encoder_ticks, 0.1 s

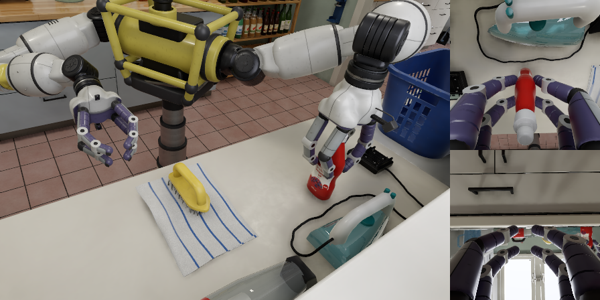R joints 74 25 -75 131 -149 54 143, 583 187 43, 48 82 -32, -86 50 0, 30, tips 29 -28 234, 29 28 235, -29 27 235, -29 -28 234. L joints 35 120 -18 113 -60 97 -23, 378 746 120, 0 1 -100, 83 -56 -1, 36, tips 30 31 234, 29 -30 234, -29 -28 234, -29 28 234. Torso joints 421. Camera 1107 713 630, -74 -28 -61, -43 90 11
2887,2335,1199,3535,347,2666,3679,30,29,-28,234,29,28,235,-29,27,235,-29,-28,234,2446,3417,1842,3334,1366,3153,1788,36,30,31,234,29,-30,234,-29,-28,234,-29,28,234,421

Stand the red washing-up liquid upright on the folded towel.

2887,2336,1199,3535,347,2665,3679,31,29,-28,234,29,29,234,-29,28,235,-29,-28,234,2395,3425,1912,3303,1389,3173,1794,21,30,5,223,29,10,217,-29,12,215,-29,-13,216,421
